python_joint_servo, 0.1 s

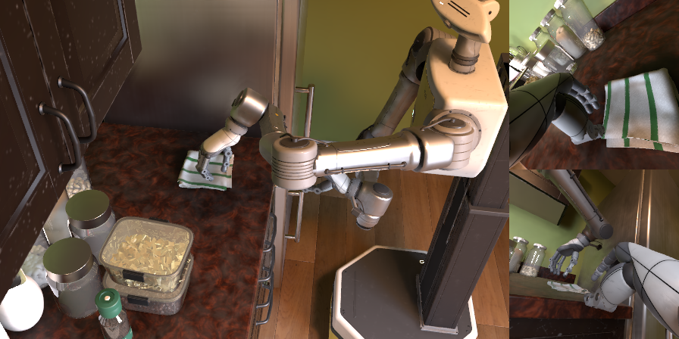R joints 23 -5 -80 91 -81 -102 98, 448 125 962, 90 -4 -43, 38 -37 85, 15, tips 15 29 134, 16 73 136, 7 47 80, -11 43 71. L joints 87 44 -92 106 56 -91 117, 690 137 978, -3 7 -100, -84 -55 -1, 32, tips 15 -27 134, 24 -74 135, 7 -75 135, -11 -75 132. Torso joints 732. Camera 415 1296 2099, 10 -72 -69, -99 -14 1
right.servo_j([0.394, -0.089, -1.396, 1.597, -1.420, -1.787, 1.710])
right.gripper.move(0.015)
right.move_thumb(0.015, 0.029, 0.134)
right.move_index(0.016, 0.073, 0.136)
right.move_middle(0.007, 0.047, 0.080)
right.move_ring(-0.011, 0.043, 0.071)
left.servo_j([1.514, 0.763, -1.610, 1.854, 0.983, -1.580, 2.034])
left.gripper.move(0.032)
left.move_thumb(0.015, -0.027, 0.134)
left.move_index(0.024, -0.074, 0.135)
left.move_middle(0.007, -0.075, 0.135)
left.move_ring(-0.011, -0.075, 0.132)
torso.move(0.732)

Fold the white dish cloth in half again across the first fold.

right.move_middle(0.007, 0.046, 0.080)
left.servo_j([1.507, 0.771, -1.582, 1.799, 0.946, -1.433, 1.893])
left.gripper.move(0.033)
left.move_thumb(0.015, -0.026, 0.134)
left.move_index(0.024, -0.075, 0.135)
left.move_middle(0.006, -0.075, 0.135)
left.move_ring(-0.011, -0.076, 0.131)
